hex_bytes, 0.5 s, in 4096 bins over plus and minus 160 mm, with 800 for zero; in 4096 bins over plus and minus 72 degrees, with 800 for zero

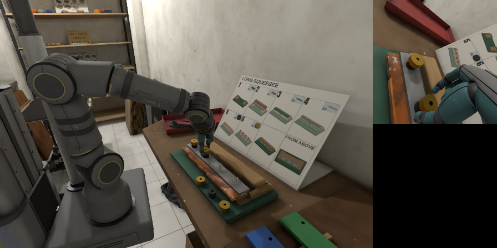R 50 350 574, 0 100 1, 39 -1 92, 25, tips 16 14 104, 13 66 105, 5 36 62. Base. Camera 1280, -2 40 91, 100 5 0

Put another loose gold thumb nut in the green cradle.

7FB8088057FF8007D5B8E7EC8547FD8007C2800800800800800800800
